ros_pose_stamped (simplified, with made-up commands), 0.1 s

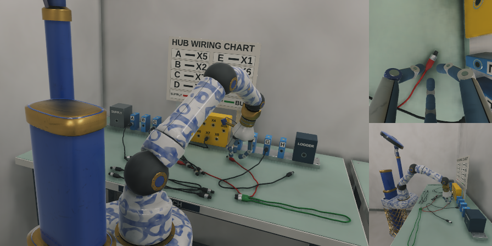R 646 6 41, 11 25 -96, 91 -42 0, 27, tips 0 -22 146, 19 11 147, -19 11 146. Base. Camera -480 -447 545, 80 51 -31, 55 -83 6
pose: {position: {x: 0.6463, y: 0.0060, z: 0.0405}, orientation: {x: -0.835, y: -0.533, z: -0.113, w: 0.075}}
gripper: {position: 0.0275}
thumb: {thumb_x: 0.0000, thumb_y: -0.0218, thumb_z: 0.1464}
index: {index_x: 0.0186, index_y: 0.0110, index_z: 0.1466}
middle: {middle_x: -0.0187, middle_y: 0.0112, middle_z: 0.1464}
base: {forward: 0.0000, left: 0.0000, turn_left: 0.000}

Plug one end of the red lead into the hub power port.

pose: {position: {x: 0.6494, y: 0.0117, z: 0.0242}, orientation: {x: -0.834, y: -0.535, z: -0.114, w: 0.074}}
gripper: {position: 0.0276}
index: {index_x: 0.0186, index_y: 0.0108, index_z: 0.1466}
middle: {middle_x: -0.0193, middle_y: 0.0119, middle_z: 0.1466}
